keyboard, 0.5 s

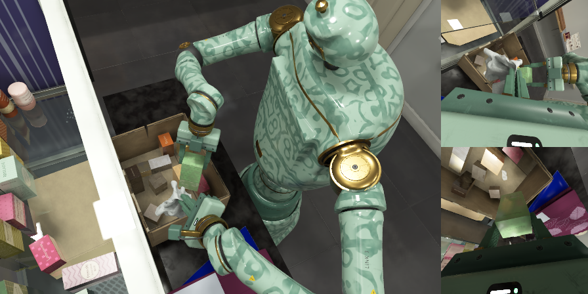R 16 828 424, -9 93 -34, 98 2 -19, 60. L -3 752 276, -44 57 69, 37 -58 72, 3. Base. Camera 1171, 10 86 50, 99 -11 0

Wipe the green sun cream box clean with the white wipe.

R> a74 r53 w63 k26 e39 l9 x10 L> a57 r8 w98 i4 q3 j8 z3
